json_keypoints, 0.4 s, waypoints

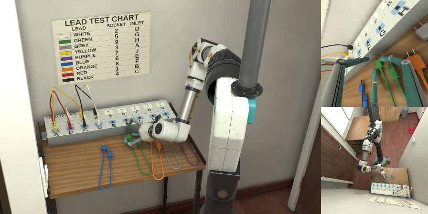R 410 -527 854, 63 -56 -54, -41 36 -84, 38, tips 0 -25 200, 22 13 200, -22 13 200. Base. Camera 100 1110 2116, 9 -83 -56, -99 -12 3
{"arm": {"points": [334.7, -459.9, 919.3, 422.0, -537.0, 878.3, 398.2, -516.1, 829.5], "thumb": [0.0, -25.1, 199.9], "index": [22.4, 12.7, 199.8], "middle": [-22.2, 12.8, 199.9]}, "base": [0.0, 0.0, 0.000]}

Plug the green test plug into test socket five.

{"arm": {"points": [341.1, -461.0, 903.8, 426.1, -540.5, 862.6, 402.9, -518.8, 813.9], "index": [21.8, 13.2, 199.7], "middle": [-22.3, 12.7, 199.8]}}
